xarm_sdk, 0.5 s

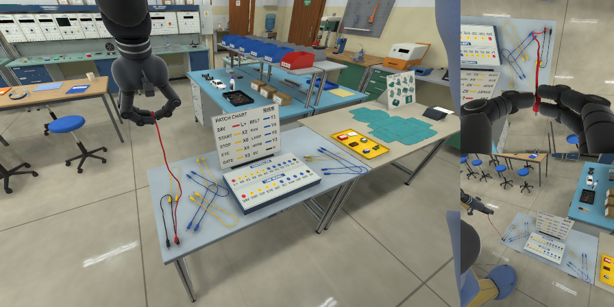R 621 158 511, 28 11 -96, -33 94 1, 3, tips 0 -14 159, 15 9 160, -15 13 161. Base. Head -5 38. Camera 142 -10 753, 78 -7 -62, -9 -100 0
arm.set_servo_cartesian([621.1, 158.2, 511.1, 179.3, 17.2, -160.9])
arm.set_gripper_position(14)
arm.move_thumb(0.0, -14.2, 159.3)
arm.move_index(15.2, 8.6, 160.0)
arm.move_middle(-15.2, 13.1, 161.3)
base.move(0.0, 0.0, 0.0)
head.move(-5.0, 38.1)

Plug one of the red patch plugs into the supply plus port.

arm.set_servo_cartesian([618.0, 160.3, 512.8, 179.3, 17.2, -160.9])
arm.set_gripper_position(0)
arm.move_thumb(0.0, -3.1, 152.3)
arm.move_index(15.2, -0.3, 154.9)
arm.move_middle(-15.2, 2.1, 155.3)
base.move(0.0, 0.1, 0.0)
